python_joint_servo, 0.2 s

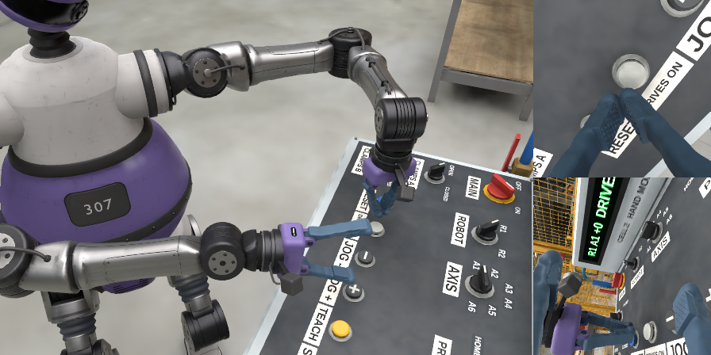R joints 72 -20 -82 57 -130 8 -73, 504 373 1029, 30 95 -11, -1 -11 -99, 100. L joints 26 88 -19 108 91 -97 19, 381 508 965, 0 0 -100, 0 -100 0, 0. Torso joints 205. Camera 895 69 1602, -70 28 -66, 37 93 0
right.servo_j([1.254, -0.345, -1.439, 0.989, -2.263, 0.147, -1.277])
right.gripper.move(0.100)
left.servo_j([0.455, 1.544, -0.340, 1.884, 1.582, -1.689, 0.323])
left.gripper.move(0.000)
torso.move(0.205)

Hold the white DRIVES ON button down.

right.servo_j([1.160, -0.361, -1.403, 0.948, -2.340, 0.061, -1.303])
left.servo_j([0.491, 1.421, -0.328, 1.878, 1.491, -1.770, 0.360])
